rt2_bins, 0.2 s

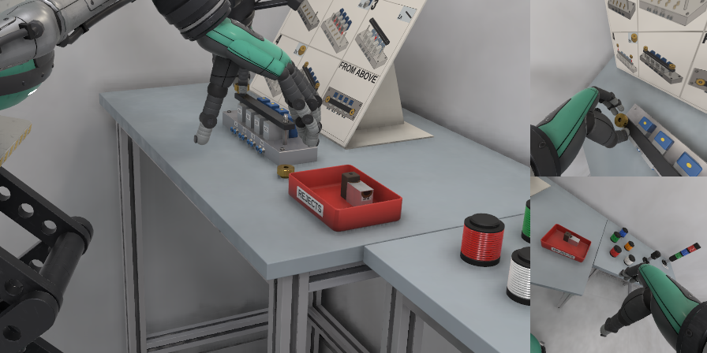R 410 -170 187, 0 0 -100, 99 17 0, 96, tips 15 -12 123, 21 106 124, 4 106 125, -13 107 122, -28 104 102. L 384 425 84, 1 0 -100, 8 -100 0, 34, tips 15 -22 124, 24 -72 126, 6 -72 125, -10 -40 66, -22 -39 59. Camera 410 -1021 466, 1 93 -36, 100 -1 2

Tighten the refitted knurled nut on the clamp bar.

0 128 128 128 128 128 128 0 128 128 128 128 128 128 128 128 128 128 128 128 128 128 128 128 128 128 128 129 134 163 128 128 128 128 128 128 128 128 128 128 128 128 128 128 128
